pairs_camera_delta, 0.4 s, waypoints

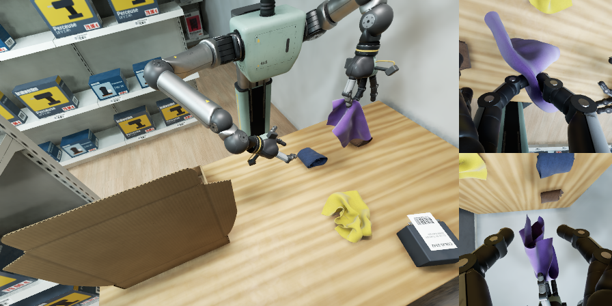R 214 -12 756, 83 10 55, -36 -67 65, 50, tips 0 -35 145, 23 103 129, 0 33 146, -23 103 129. L 415 -174 697, 5 82 57, -88 31 -37, 0, tips 0 8 146, 23 -84 142, 0 -9 148, -23 -84 141. Base. Camera 805, -12 -66 -74

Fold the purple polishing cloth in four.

R: position x=-6 y=+0 z=+0 rotation rx=+0.0 ry=+0.3 rz=-0.2 grip=+1 thumb thumb_x=+0 thumb_y=-1 thumb_z=+0 index index_x=+0 index_y=+0 index_z=+0 middle middle_x=+0 middle_y=+1 middle_z=+0 ring ring_x=+0 ring_y=+0 ring_z=+0 | L: position x=-7 y=-1 z=-1 rotation rx=-0.1 ry=+0.3 rz=-0.2 grip=+1 thumb thumb_x=+0 thumb_y=-9 thumb_z=-4 index index_x=+0 index_y=+0 index_z=+0 middle middle_x=+0 middle_y=+13 middle_z=-6 ring ring_x=+0 ring_y=-1 ring_z=+0 | base forward=-30 left=-80 turn_left=+0.0
